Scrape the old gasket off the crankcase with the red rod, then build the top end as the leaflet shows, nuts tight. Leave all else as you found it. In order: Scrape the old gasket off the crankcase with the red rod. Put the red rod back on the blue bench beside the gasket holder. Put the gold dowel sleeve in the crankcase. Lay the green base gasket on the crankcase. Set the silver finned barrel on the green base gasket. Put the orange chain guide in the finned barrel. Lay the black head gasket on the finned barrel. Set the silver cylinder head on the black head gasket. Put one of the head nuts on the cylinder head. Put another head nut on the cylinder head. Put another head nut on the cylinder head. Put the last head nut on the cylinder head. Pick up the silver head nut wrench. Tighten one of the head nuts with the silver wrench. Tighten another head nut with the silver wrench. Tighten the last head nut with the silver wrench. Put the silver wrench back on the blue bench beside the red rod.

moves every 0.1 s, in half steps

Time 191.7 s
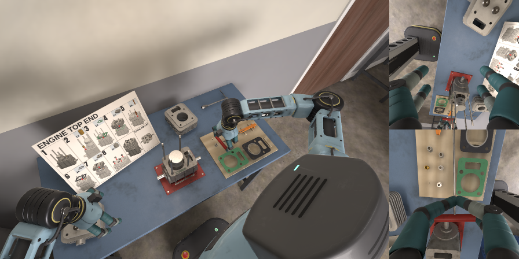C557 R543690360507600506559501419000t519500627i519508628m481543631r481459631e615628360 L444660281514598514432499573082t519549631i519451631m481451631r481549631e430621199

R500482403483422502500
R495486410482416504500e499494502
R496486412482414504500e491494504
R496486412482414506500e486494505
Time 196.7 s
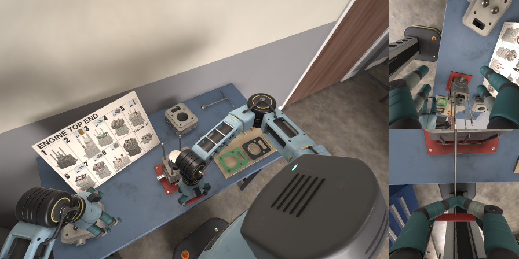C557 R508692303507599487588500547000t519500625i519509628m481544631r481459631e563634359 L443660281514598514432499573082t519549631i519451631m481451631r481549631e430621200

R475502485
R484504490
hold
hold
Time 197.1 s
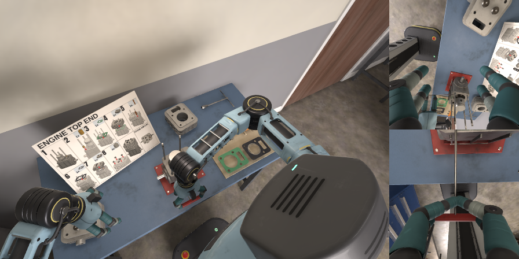C557 R504692302507599487588500547000t519501625i519509628m481544631r481460631e560634358 L443660281514598514432499573082t519549631i519451631m481451631r481549631e430621200

Rt500527477
R501502498496498499500
hold
hold
hold
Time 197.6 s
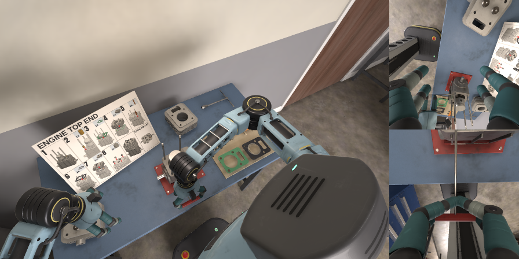C557 R504692301507599487588500547000t519501625i519509628m481544631r481460631e559634357 L443660281514598514432499573082t519549631i519451631m481451631r481549631e430621200

R502504501
R504506501494496498500
R513506507
R522504512
R529502516
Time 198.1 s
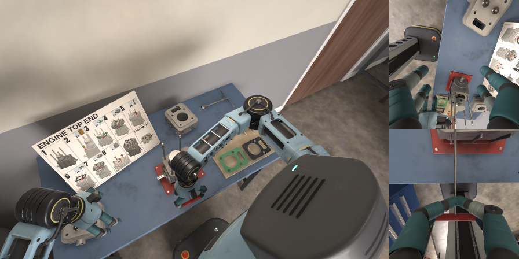C557 R505693302507599486587501549000t519500625i519509628m481544631r481460631e561635358 L443660281514598514432499573082t519549631i519451631m481451631r481549631e430621200

R533504517
R535504517
R535504517
R535504517
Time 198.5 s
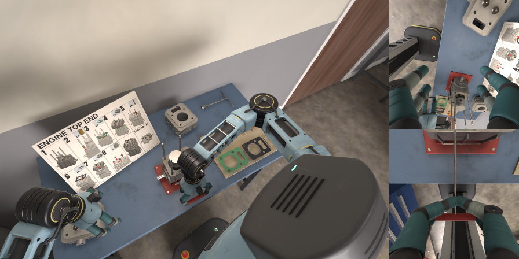C557 R510693305506599486587501549000t519500625i519509628m481544631r481460631e567634360 L443660281514598514432499573082t519549631i519451631m481451631r481549631e430621200

R535504517497502497500
R535504517
R535504515
R526504511
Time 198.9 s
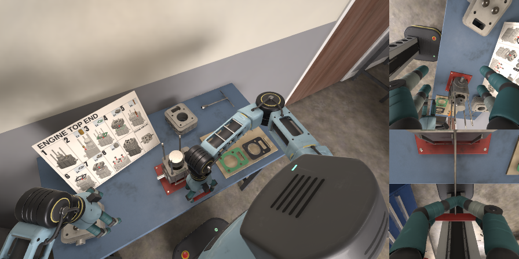C557 R515693308506599486587501549000t519500625i519509628m481544631r481460631e572634362 L443660281514598514432499573082t519549631i519451631m481451631r481549631e430621200

R515504506
R499504498
R486506492
R476504488t500527478
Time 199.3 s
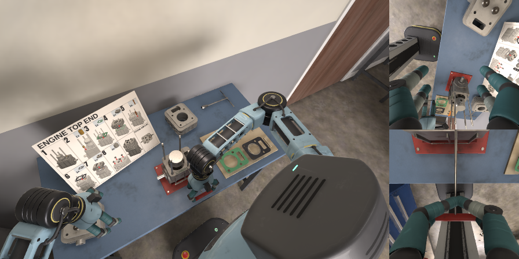C557 R516693308507599486587501549000t519501625i519509628m481544631r481460631e573634362 L443660281514598514432499573082t519549631i519451631m481451631r481549631e430621200

R471504484
R470504482
R470504480
R470504480
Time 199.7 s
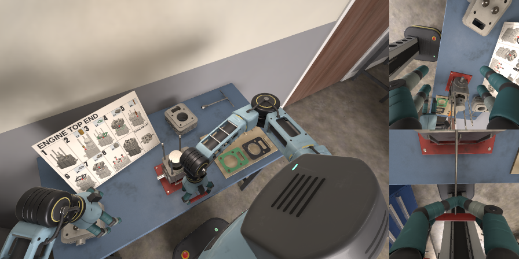C557 R511694305507599486588500548000t519501624i519509628m481544631r481460631e567635360 L443660281514598514432499573082t519549631i519451631m481451631r481549631e430621200

R470502482
R472504482
R472504482
R481504487
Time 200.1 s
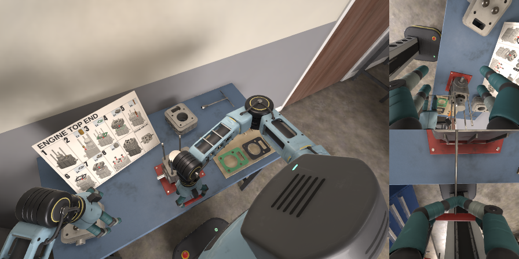C557 R506694303507599486588500548000t519501624i519509628m481544631r481460631e561635358 L443660281514598514432499573082t519549631i519451631m481451631r481549631e430621200

hold
hold
hold
hold
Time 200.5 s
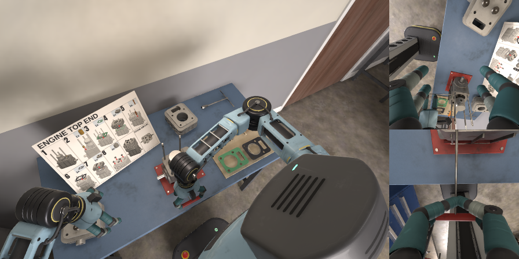C557 R504694302507599486588500548000t519501624i519509628m481544631r481460631e560635357 L443660281514598514432499573082t519549631i519451631m481451631r481549631e430621200

R502504494
R504504486
R510504486
R520504493
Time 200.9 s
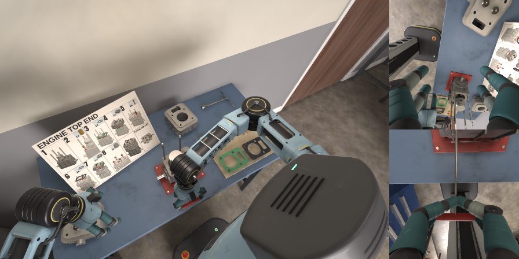C557 R505694300507599487588501548000t519501625i519509628m481544631r481460631e559635357 L443660281514598514432499573082t519549631i519451631m481451631r481549631e430621200

R530504504
R536504512
R537504516
R537504518
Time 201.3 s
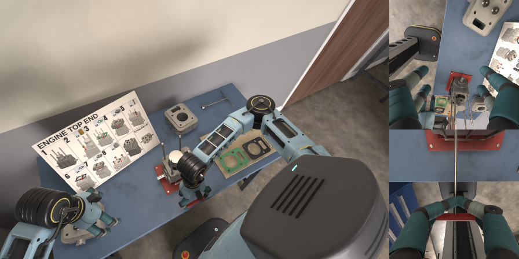C557 R510694302506599486587501549000t519501625i519509628m481544631r481460631e564635359 L443660281514598514432499573082t519549631i519451631m481451631r481549631e430621200

R537506518
R537506518
R537504518
R537504518
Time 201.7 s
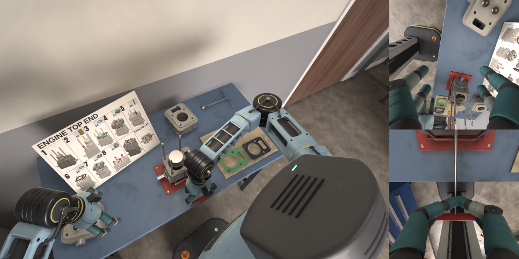C557 R515694305506599487587501549000t519501625i519509628m481544631r481460631e570635361 L443660281514598514432499573082t519549631i519451631m481451631r481549631e430621200

R531504514
hold
R506506500
R490506491
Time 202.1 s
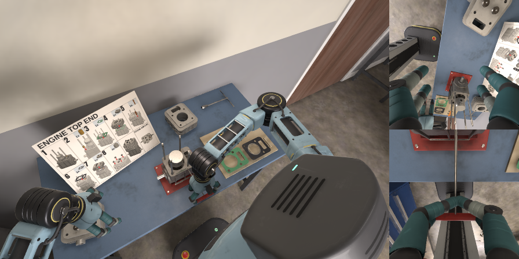C557 R517694306506599487587501549000t519501624i519509628m481544631r481460631e573635362 L443660281514598514432499573082t519549631i519451631m481451631r481549631e430621200

R479504486
R472504482
R470504482i500457455
R468504481
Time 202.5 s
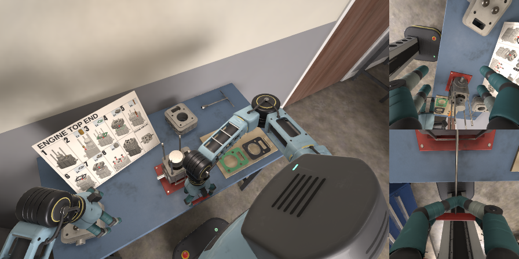C557 R513695304507599487588500548000t519501624i519509628m481544631r481460631e568635361 L443660281514598514432499573082t519549631i519451631m481451631r481549631e430621200

R470504482
R470504482
R470504480
R468504479
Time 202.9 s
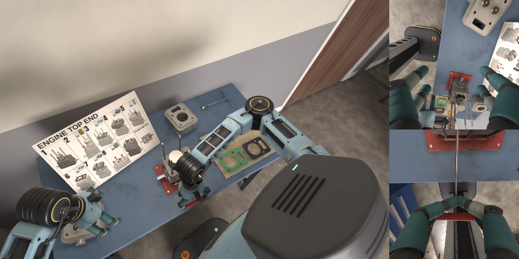C557 R508695301507599487588500548000t519501624i519509628m481544631r481460631e562636358 L443660281514598514432499573082t519549631i519451631m481451631r481549631e430621200

R473504483
hold
R497504497
R507504504
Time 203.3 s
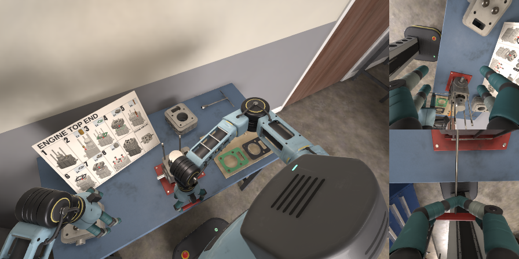C557 R505695300507599487588500548000t519501624i519509628m481544631r481460631e559636357 L443660281514598514432499573082t519549631i519451631m481451631r481549631e430621200

R512504509
R515504514
R515506514
hold
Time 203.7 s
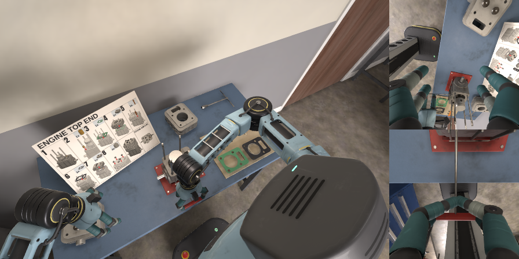C557 R506695301506599487587501549000t519501624i519509628m481545631r481460631e561636358 L443660281514598514432499573082t519549631i519451631m481451631r481549631e430621200

R514504508
R520504509
R528504513
R533506517
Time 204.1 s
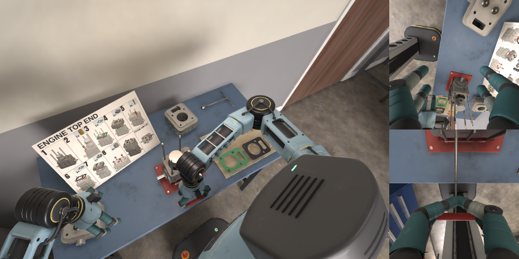C557 R509695303506599487587501549000t519501624i519509628m481545631r481460631e564636359 L443660281514598514432499573082t519549631i519451631m481451631r481549631e430621200

R536506520
R536504520
R531504514
R520506509
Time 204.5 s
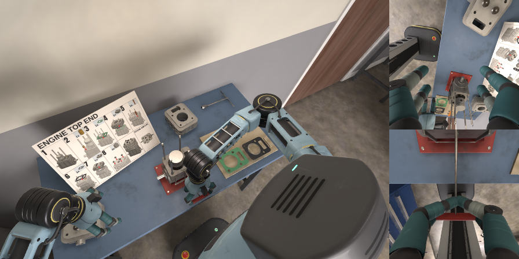C557 R514695306506599487587501549000t519501624i519509628m481545631r481460631e570635361 L443660281514598514432499573082t519549631i519451631m481451631r481549631e430621200

hold
hold
hold
R512504503
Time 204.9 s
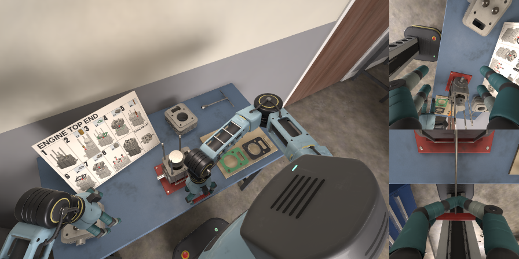C557 R514695306506599487587501549000t519501624i519509628m481545631r481460631e571635361 L443660281514598514432499573082t519549631i519451631m481451631r481549631e430621200

R521504507493504496500
R521504506493506494500
R507506498
R490506489
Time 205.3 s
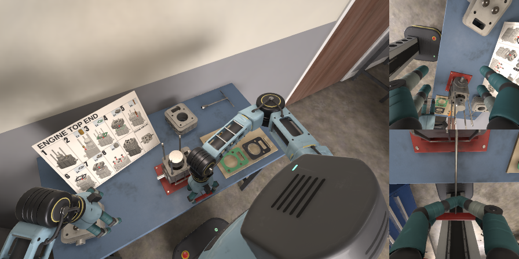C557 R516695307507599486588501548000t519501624i519509628m481545631r481460631e573635362 L443660281514598514432499573082t519549631i519451631m481451631r481549631e430621200

R479504484
R473502483
R472502482
R472504482
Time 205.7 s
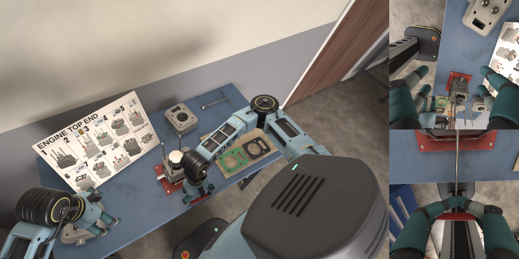C557 R512695304508599485588500547000t519500625i519509628m481545631r481460631e567636360 L443660281514598514432499573082t519549631i519451631m481451631r481549631e430621200

R473504483
R473502485
R473502485
R477504486
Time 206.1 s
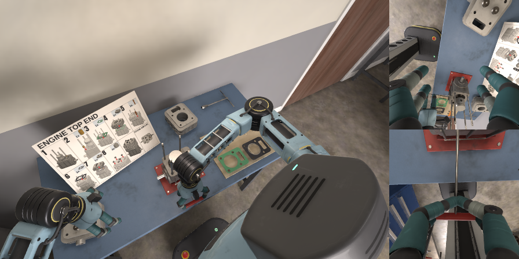C557 R507695302508599485588500547000t519500625i519509628m481545631r481460631e562637358 L443660281514598514432499573082t519549631i519451631m481451631r481549631e430621200

R486504490
R501504498
R515502506
R526502511
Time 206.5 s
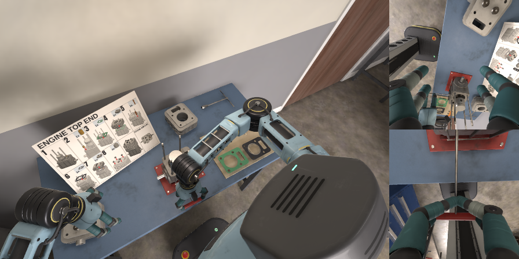C557 R507696301508599486588500547000t519500625i519508628m481545631r481460631e561637358 L443660281514598514432499573082t519549631i519451631m481451631r481549631e430621200

R531504514
R529504514
hold
R513504507
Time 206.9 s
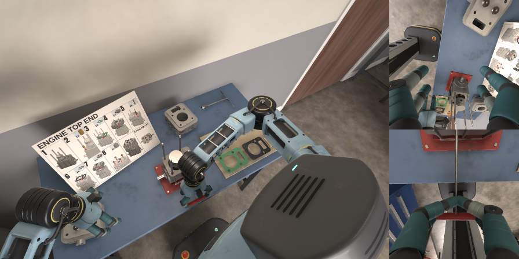C557 R510696303507599486588500548000t519500625i519508628m481545631r481460631e565637359 L443660281514598514432499573082t519549631i519451631m481451631r481549631e430621200

R508504510
R511504515
R516504517
R522504512
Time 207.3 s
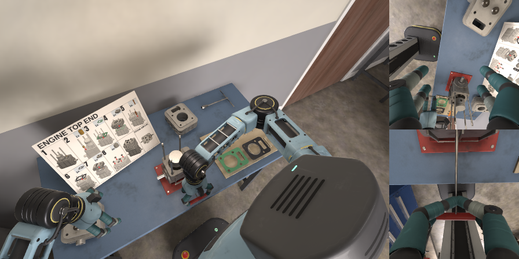C557 R512696305507599486588500548000t519500625i519508628m481545631r481460631e567636360 L443660281514598514432499573082t519549631i519451631m481451631r481549631e430621200

R521504506
R522504502m500431462
R522504504
R525504507
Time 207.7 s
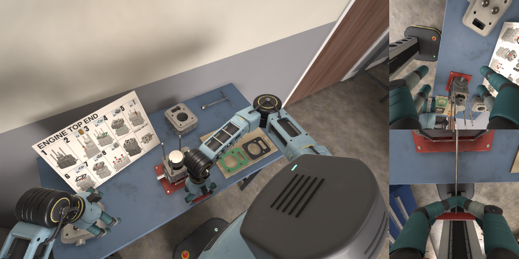C557 R515696306507599486588500548000t519500625i519508628m481545631r481460631e570636361 L443660281514598514432499573082t519549631i519451631m481451631r481549631e430621200

R527504509
R524504510
hold
hold
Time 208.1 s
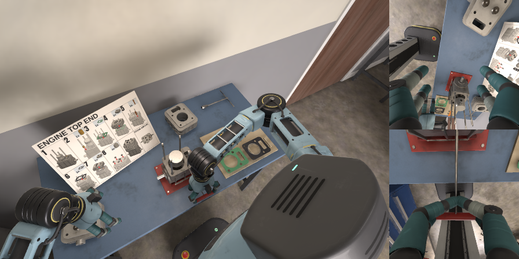C557 R518696307507599486588500548000t519500625i519508628m481545631r481460631e574636362 L443660281514598514432499573082t519549631i519451631m481451631r481549631e430621200

hold
hold
R505476495
R514456495
R535450507498504499500
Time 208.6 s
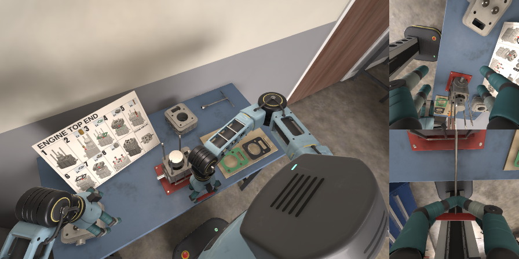C557 R519692307508599485588500547000t519500626i519508628m481544631r481460631e574635362 L443660282514598514432499573082t519549631i519451631m481451631r481549631e430621200

R559460528505506503500t500528476
R581478548511510505500
R501500498500500500500
hold
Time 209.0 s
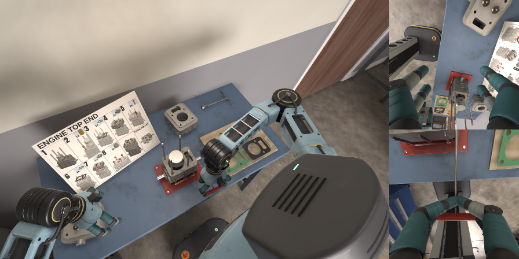C557 R525689310505599487589501545000t519500625i519508628m481544631r481460631e585632364 L444660281514598514432499573082t519549631i519451631m481451631r481549631e430621200

hold
R486502490
hold
hold
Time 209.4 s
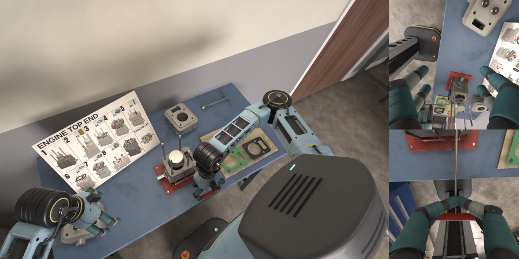C557 R521690308507599486589500546000t519500625i519508628m481544631r481460631e578633363 L443660281514598514432499573082t519549631i519451631m481451631r481549631e430621200

hold
hold
hold
R517492505503500503500
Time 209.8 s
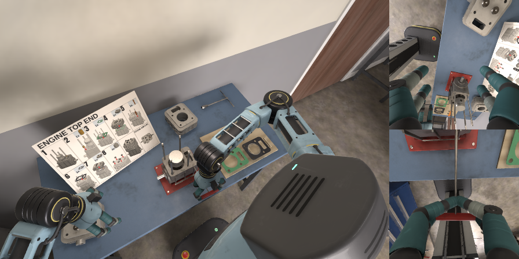C557 R522690308507599486589500546000t519500625i519508628m481544631r481460631e578634363 L443660281514598514432499573082t519549631i519451631m481451631r481549631e430621200

R536486513509502504500
R562488533513506507500
R580498552514508508500
R582520565516510508500
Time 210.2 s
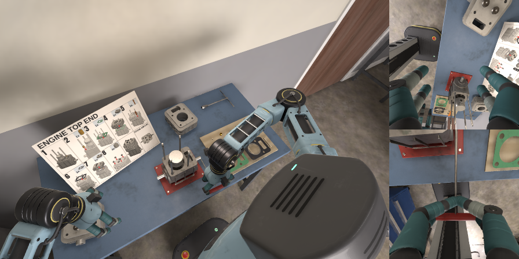C557 R531688315502600492590502543000t519500625i519508628m481544631r481460631e588631365 L443660281514598514432499573082t519549631i519451631m481451631r481549631e430621200

R572542573519512507500
R548568568519510507500
R525588564519508507500
R505600559519508505500
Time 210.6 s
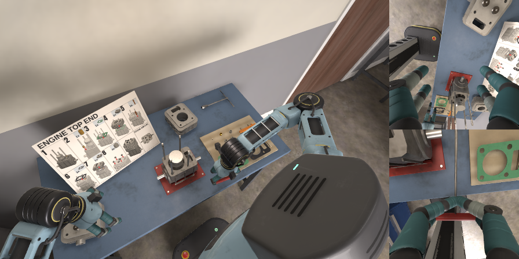C557 R538700326497600502592502538000t519500625i519508628m481544631r481460631e605633362 L443660281514598514432499573082t519549631i519451631m481451631r481549631e430621200

R496604555519506505500e503528495
R491600541e491532496
R491594529509502504500e486532496
R490586516
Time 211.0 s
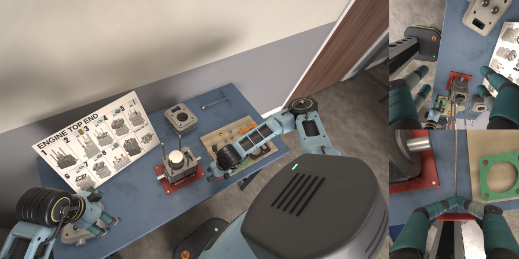C557 R536716333496599509593501536000t519500625i519508628m481544631r481460631e604639361 L443660281514598514432499573082t519549631i519451631m481451631r481549631e430621200

R491574510
R495560505
R498544501
R498528499
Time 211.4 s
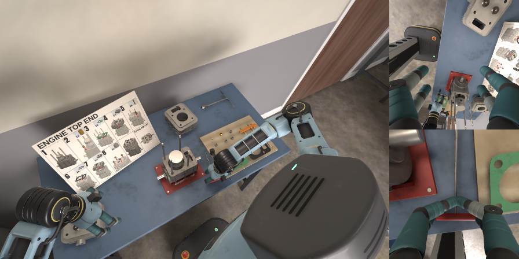C557 R535726334495599510593501536000t519500625i519508628m481544631r481460631e602643361 L443660281514598514432499573082t519549631i519451631m481451631r481549631e430621200

hold
hold
R502500499
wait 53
Rt500527478i500458458m500433465r500563464
R498504499t500523483i500462467m500439474r500557473
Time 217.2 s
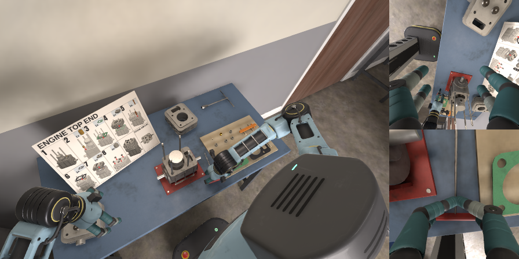C557 R535727334495599510593501536000t519500625i519508628m481544631r481460631e602644361 L443660281514598514432499573082t519549631i519451631m481451631r481549631e430621200

R494512498502502501500t500519488i500467475m500446481r500550481
R495516497t500515492i500473482m500454488r500542487
R497516497t500510495i500481489m500464493r500532493
R501516498t500506498i500487494m500472497r500524497
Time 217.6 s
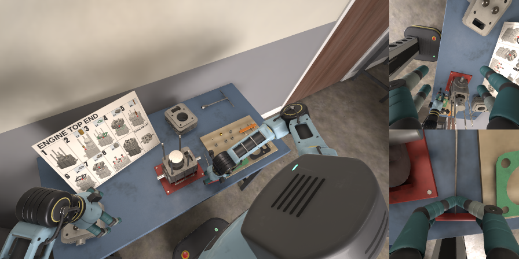C557 R534728334495599511594501535000t519499627i519509628m481545631r481460631e600645360 L443660281514598514432499573082t519549631i519451631m481451631r481549631e430621200

R501514498t500505498i500490495m500475498r500521497
R501510498t500503499i500493497m500477499r500518498
R502508499t500502499i500494497m500478499r500517498
R502506499i500495498m500480499r500516499
